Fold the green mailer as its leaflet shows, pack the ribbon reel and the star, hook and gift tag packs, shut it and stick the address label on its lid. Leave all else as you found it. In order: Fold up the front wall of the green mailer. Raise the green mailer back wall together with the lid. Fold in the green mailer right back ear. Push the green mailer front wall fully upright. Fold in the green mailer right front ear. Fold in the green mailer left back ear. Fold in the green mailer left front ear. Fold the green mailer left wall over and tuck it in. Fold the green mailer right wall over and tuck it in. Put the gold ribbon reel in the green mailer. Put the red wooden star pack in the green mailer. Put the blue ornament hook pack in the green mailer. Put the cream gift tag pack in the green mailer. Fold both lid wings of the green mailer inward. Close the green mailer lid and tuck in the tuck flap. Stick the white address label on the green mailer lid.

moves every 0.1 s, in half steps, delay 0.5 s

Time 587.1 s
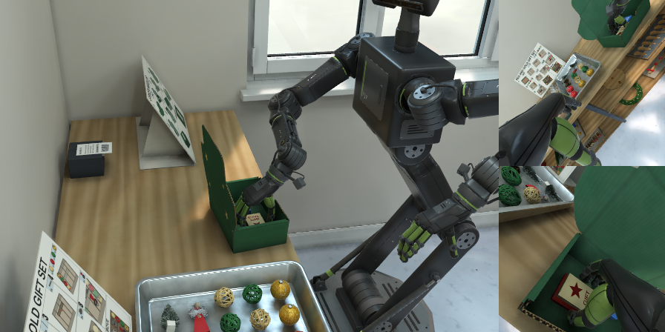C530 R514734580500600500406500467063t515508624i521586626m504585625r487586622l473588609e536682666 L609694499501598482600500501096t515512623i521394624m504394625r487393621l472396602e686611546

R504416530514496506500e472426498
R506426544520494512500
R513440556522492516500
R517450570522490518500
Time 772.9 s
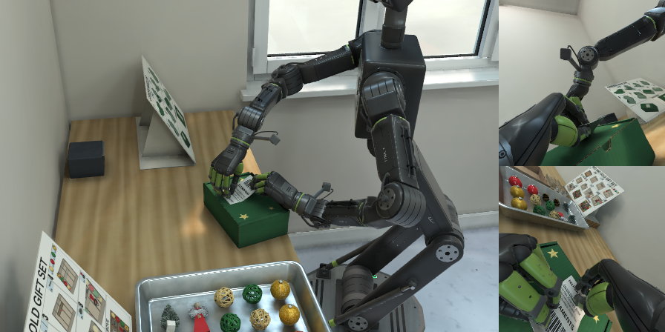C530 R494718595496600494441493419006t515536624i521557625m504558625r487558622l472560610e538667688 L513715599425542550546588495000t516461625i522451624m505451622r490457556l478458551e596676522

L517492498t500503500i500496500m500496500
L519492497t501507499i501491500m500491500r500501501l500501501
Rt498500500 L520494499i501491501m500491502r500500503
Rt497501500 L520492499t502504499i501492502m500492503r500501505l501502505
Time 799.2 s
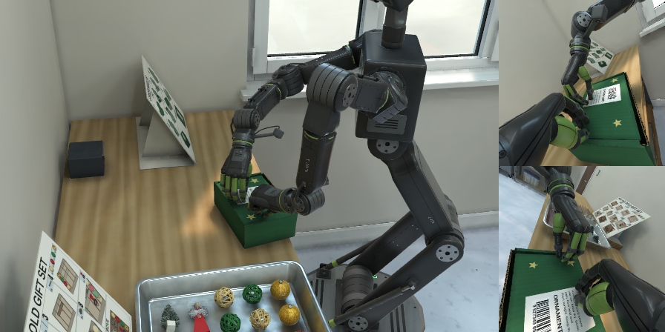C530 R504718590505599488472490404009t515536624i521557625m505563627r487558622l472560610e539668688 L517718570479592534572538442003t516462624i523444625m506444625r490460566l478461560e551610536

R487518531m499492499
R488518533m500492499
R489518532
R494516528m500496500
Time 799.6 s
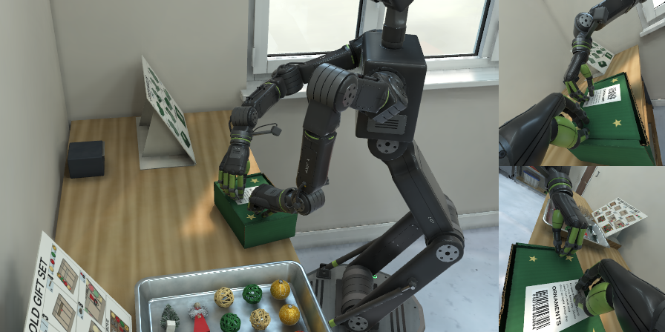C530 R502718594504599488472489404011t515536624i521557625m504565627r487558622l472560610e538668691 L517718570479592534572538442003t515462624i523444625m506444625r490460566l478461560e551610536

R500516527t499497501
R512516523m500499501
R517516516t499496502
R518516504t499495502m501501501
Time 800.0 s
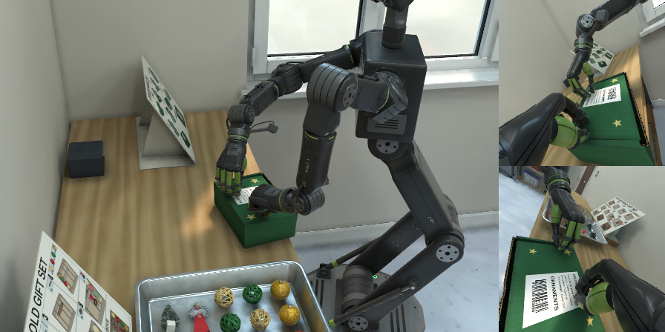C530 R500718599504599488472489404005t515538624i521557625m503558625r487558622l472560610e538669695 L517718570479592534572538442003t515462624i523444625m506444625r490460566l478461560e551610536

R517516494t500495502
R518514487t501493502m500503501
R517514480t504493502m500503501 L502506499t498508502
R518514478t507494502
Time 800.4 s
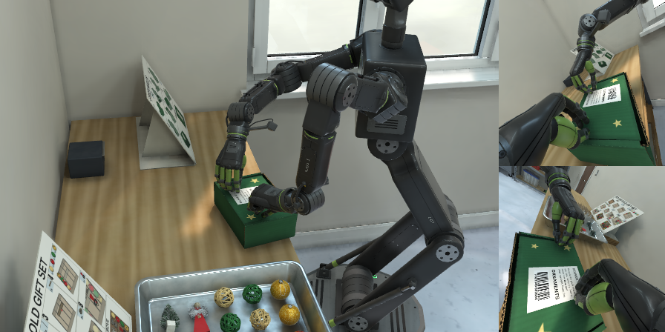C530 R500718603504599488472490405002t515539623i521557625m503555625r487558622l472560610e538669699 L517718570480592534572538442004t515463624i523444625m506444625r490460566l478461560e551610536

R518514478t511498501m500501500
R520512477t514502501
R521512476t518506500 Lt498507502
R524510472t522510500
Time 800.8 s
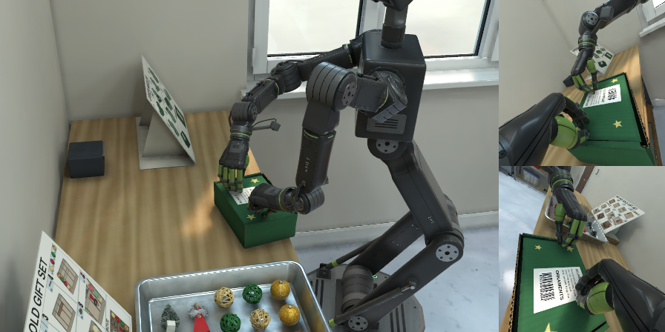C530 R502718603504599489472490405003t510538624i521557625m504555625r487558622l472560610e538669698 L517718571480592534572537442005t515464624i523444625m506444625r490460566l478461560e551610536

R526508471t525515499
R523508470t524520497
R522508469t523524495 L501508502
R520506470t519525494 L503506501t501504500
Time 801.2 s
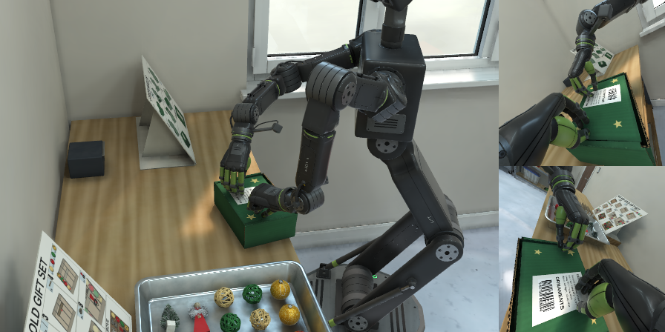C530 R503718598504599490472492404016t502526625i521557625m504557626r487558622l472560610e538668695 L517718571480592534572537442005t515464625i523444625m506444625r490460566l478461560e551610536

R520504474t515525493
R523506479t513525492 Lt502502500
R526504489t508521492 Lt502502500
R529504499 Lt502502500
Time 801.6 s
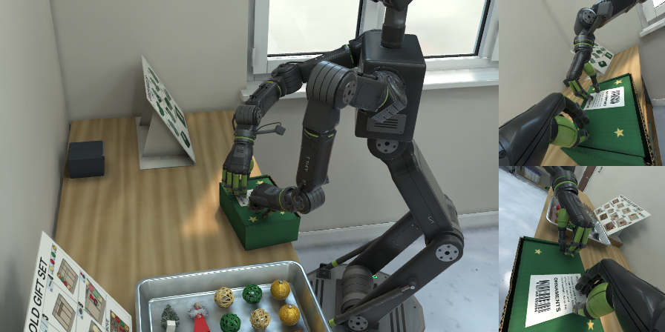C530 R505718594504600491472493404021t511522627i521557625m504557626r487558622l472560610e538668691 L517717570480592534573537442006t513465626i523444625m506444625r490460566l478461560e551610537

R521506510t496497502 L502502504t503502500
R513506516t491488505 L503502505
R505508522t491487505 Lt502502501
R499512525t490492503m500501501 L503504505
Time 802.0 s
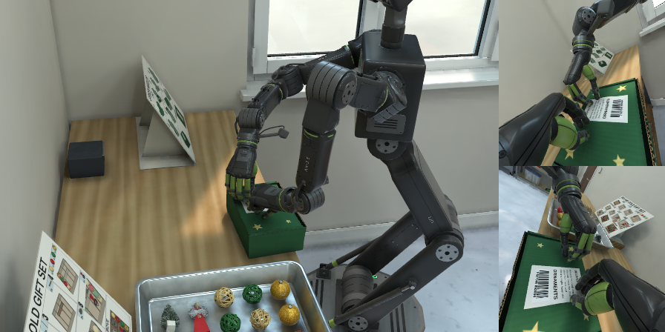C530 R508718590505599491472492404009t521534625i521557625m504558625r487558622l472560610e539668688 L517717570480592534573537442006t513465625i523444625m506444625r490460566l478461560e552609537

R493514526t493495501 Lt502501501
R491514527t493496501
R490516530m499500501
R488516530t496496501m499499501 L500504504
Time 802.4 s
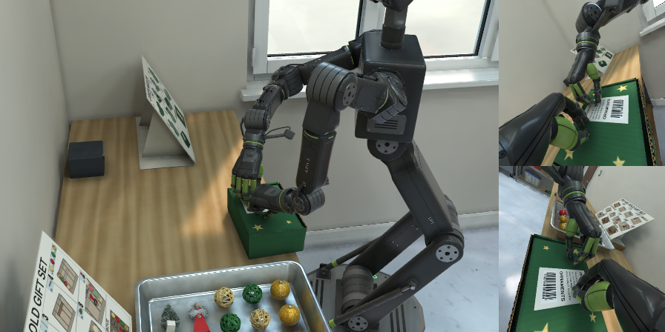C530 R512718590505599489472491404000t525544622i521558626m504558625r487558622l472560610e539669691 L517718570480592534573537442006t515464624i523444625m506444625r490460566l478461560e552610536

R491516527t496494501 L500506504
R494516519t497493501
Rt497493501
Rt498493502m500499501
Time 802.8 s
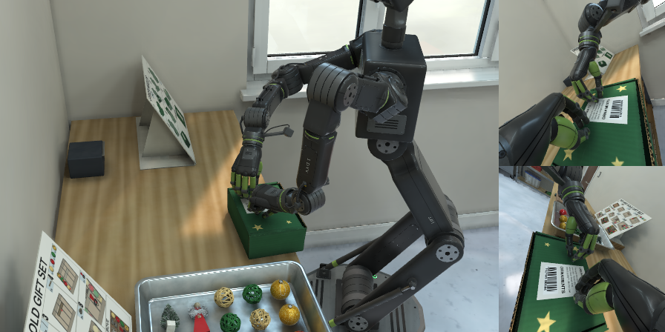C530 R511719594504599488472490404005t516538624i521557625m504558625r487558622l472560610e538670695 L518718570479592534572537442004t515463624i523444625m506444625r490460566l478461560e552610536

Rt498493502
R497510513 L500502504
R497500513503502501500t499492502 L499496503
R503486510502504504500 L501490502t500503501
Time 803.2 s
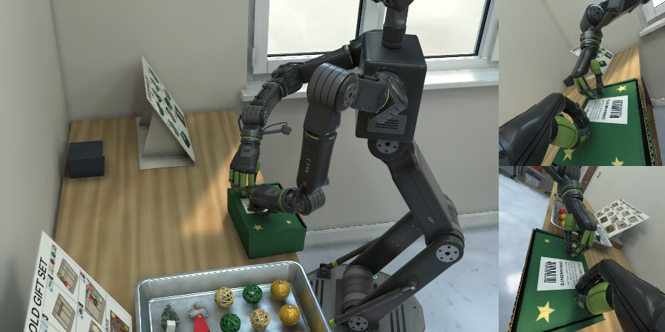C530 R510719597505599488472490404004t514539624i521557625m504558625r487558622l472560610e538670697 L518718570479592534572537442003t516462624i523444625m506444625r490460566l478461560e552610536

R515472504499504507500m501499500 L503482501t500502501
R533466495496504511500t501501500m501500499 L505476497t499499500
R546476490497504513500t502504499m500500499 L505474493
R555488488496504511500t502505499 L501478488500502500500t499498499e496486513
R555494490496504509500 L495484487500506500500
